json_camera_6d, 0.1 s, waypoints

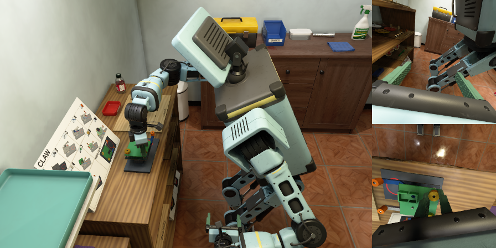R -184 117 1260, 4 77 63, 25 61 -76, 23. L 157 391 1227, 12 -40 91, 99 3 -12, 110. Base. Camera 1839, -4 -77 -63
{"right": {"position": [-0.184, 0.117, 1.260], "rotation": [0.968, -0.187, 0.169, 0.249, 0.605, -0.756], "gripper": 0.023}, "left": {"position": [0.157, 0.391, 1.227], "rotation": [-0.024, -0.916, -0.402, 0.993, 0.026, -0.118], "gripper": 0.110}, "base": [0.000, 0.000, 0.000]}

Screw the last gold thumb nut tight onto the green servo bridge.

{"right": {"position": [-0.183, 0.118, 1.261], "rotation": [0.919, 0.214, -0.332, -0.392, 0.595, -0.702], "gripper": 0.012}, "left": {"position": [0.157, 0.391, 1.227], "rotation": [-0.019, -0.914, -0.404, 0.992, 0.032, -0.119], "gripper": 0.110}, "base": [0.001, 0.000, 0.000]}
